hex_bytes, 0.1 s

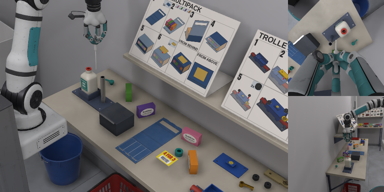R -187 901 1631, 0 100 0, 72 0 69, 11, tips 0 -13 146, 13 -4 147, 8 12 146, -8 12 147, -13 -4 147. Base. Camera 1238, 2 59 80, 100 -4 0

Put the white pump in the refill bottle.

85B7EF80D800800800FFF800800800800800800800800800800800800800800800800800800
